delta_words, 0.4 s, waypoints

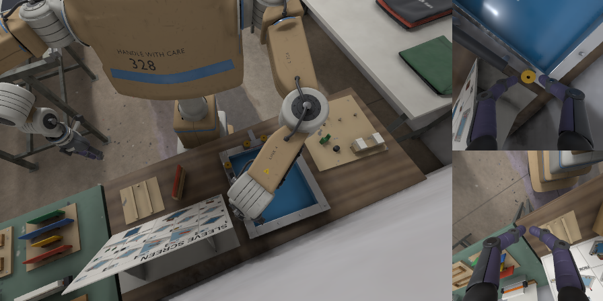R -499 675 295, 0 100 0, 98 0 -18, 4, tips 0 -11 146, 0 10 146. L 13 760 110, 0 100 0, 87 0 -50, 36, tips 0 27 146, 0 -25 147. Base. Camera 836, -6 91 41, 100 7 0

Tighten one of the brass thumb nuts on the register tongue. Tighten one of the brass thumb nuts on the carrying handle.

R right 0 open 1i500500500 L right 1 up 36 tipaway 0 open 1t500499500i500498500 B500500500
